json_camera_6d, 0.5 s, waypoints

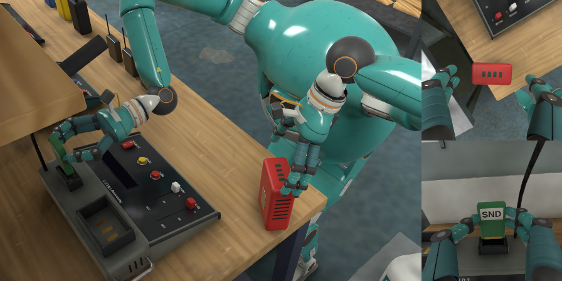R -293 18 820, -78 47 -41, -62 -55 56, 41, tips 0 -29 145, 12 29 146, -12 29 146. L 139 40 779, -32 70 64, -10 -70 71, 120, tips 0 69 145, 12 -68 147, -12 -67 147. Camera 746, 0 -71 -70
{"right": {"position": [-0.293, 0.018, 0.820], "rotation": [-0.037, -0.695, -0.718, -0.623, -0.546, 0.560], "gripper": 0.041, "thumb": [0.000, -0.029, 0.145], "index": [0.012, 0.029, 0.146], "middle": [-0.012, 0.029, 0.146]}, "left": {"position": [0.139, 0.040, 0.779], "rotation": [-0.942, -0.163, -0.294, -0.101, -0.698, 0.709], "gripper": 0.120, "thumb": [0.000, 0.069, 0.145], "index": [0.012, -0.068, 0.147], "middle": [-0.012, -0.067, 0.147]}}

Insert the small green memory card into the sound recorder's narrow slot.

{"right": {"position": [-0.292, 0.039, 0.841], "rotation": [-0.029, -0.695, -0.718, -0.616, -0.554, 0.561], "gripper": 0.027, "thumb": [0.000, 0.003, 0.131], "index": [0.012, 0.002, 0.137], "middle": [-0.012, 0.002, 0.137]}, "left": {"position": [0.139, 0.040, 0.779], "rotation": [-0.942, -0.163, -0.294, -0.101, -0.698, 0.709], "gripper": 0.120, "thumb": [0.000, 0.070, 0.145], "index": [0.012, -0.068, 0.147], "middle": [-0.012, -0.067, 0.147]}}
